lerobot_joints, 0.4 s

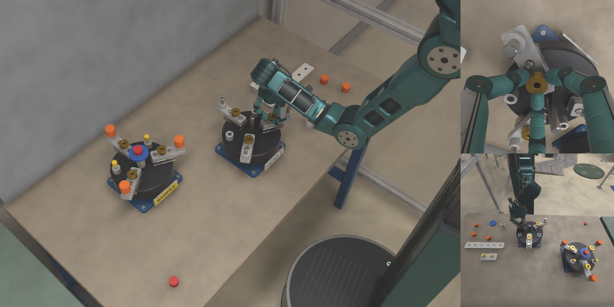R joints 3 15 94 -42 -106 -101, 456 -90 137, 0 0 -100, 9 100 0, 23, tips 0 -20 153, 17 10 152, -17 10 152. Torso joints 820. Camera 120 824 1221, 28 -53 -80, -88 -47 1
{"j1.pos": 2.9, "j2.pos": 15.1, "j3.pos": 94.3, "j4.pos": -42.0, "j5.pos": -106.0, "j6.pos": -100.8, "grip.pos": 15, "thumb_x.pos": 0.0, "thumb_y.pos": -19.9, "thumb_z.pos": 152.6, "index_x.pos": 16.8, "index_y.pos": 9.7, "index_z.pos": 151.8, "middle_x.pos": -16.9, "middle_y.pos": 9.7, "middle_z.pos": 152.1, "t1.pos": 819.8}

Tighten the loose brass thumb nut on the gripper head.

{"j1.pos": 3.1, "j2.pos": 16.8, "j3.pos": 91.9, "j4.pos": -42.5, "j5.pos": -109.9, "j6.pos": -96.2, "grip.pos": 11, "thumb_x.pos": 0.0, "thumb_y.pos": -18.8, "thumb_z.pos": 152.2, "index_x.pos": 15.9, "index_y.pos": 8.7, "index_z.pos": 151.4, "middle_x.pos": -15.7, "middle_y.pos": 8.6, "middle_z.pos": 151.5, "t1.pos": 819.8}
